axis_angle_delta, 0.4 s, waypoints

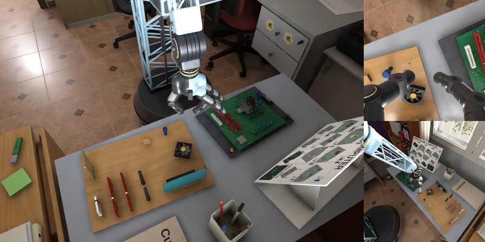R 629 -227 857, 0 0 -100, 40 92 0, 30, tips 0 -28 176, 30 125 156, 0 26 178, -30 124 157. Camera 1146 -508 1552, -55 27 -79, 45 89 -1

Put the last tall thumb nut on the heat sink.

position: -0.5 -6.6 -1.4; rotation: -0.01 -0.02 1.00 12.1; gripper: 3.0; thumb: 0.0 0.0 0.0; index: 0.0 -0.1 0.0; middle: 0.0 0.1 0.0; ring: 0.0 0.0 0.0
